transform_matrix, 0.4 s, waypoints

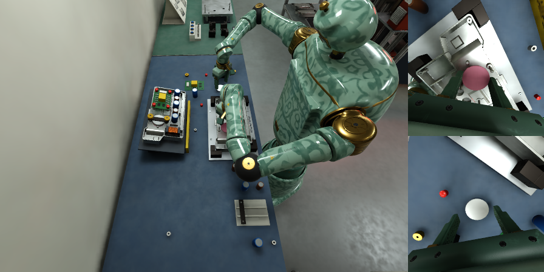R 411 -315 46, -1 1 -100, 70 71 0, 72. L 405 24 85, 1 0 -100, 71 -70 0, 54. Base. Camera 504 557 819, 1 -55 -84, -100 0 -1
right matrix: -0.710 0.704 -0.010 0.411 0.704 0.710 0.007 -0.315 0.012 -0.002 -1.000 0.046; gripper: 0.072
left matrix: 0.703 0.711 0.006 0.405 0.711 -0.703 0.001 0.024 0.005 0.004 -1.000 0.085; gripper: 0.054
base: 0.000 0.000 0.000

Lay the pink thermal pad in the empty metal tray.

right matrix: -0.710 0.704 -0.010 0.411 0.704 0.710 0.007 -0.316 0.013 -0.002 -1.000 0.046
left matrix: 0.703 0.711 0.005 0.405 0.711 -0.703 0.001 0.024 0.004 0.003 -1.000 0.083; gripper: 0.044
